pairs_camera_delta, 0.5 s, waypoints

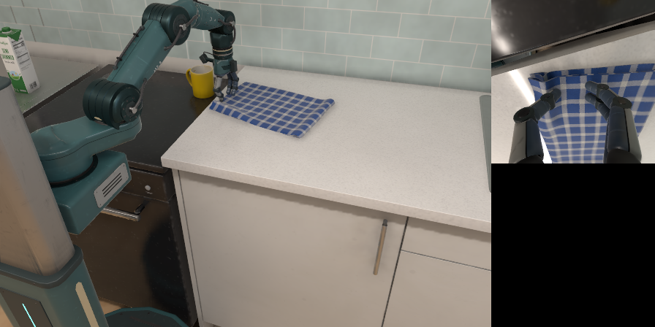R -60 -216 1353, 5 80 60, 55 -52 65, 32, tips 0 -24 122, 10 23 123, -10 23 123. Camera 699, -4 -81 -58

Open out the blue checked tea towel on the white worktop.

position x=+2 y=+2 z=+4 rotation rx=+0.2 ry=+0.1 rz=-0.2 thumb thumb_x=+0 thumb_y=+0 thumb_z=+0 index index_x=+0 index_y=+0 index_z=+0 middle middle_x=+0 middle_y=+0 middle_z=-1
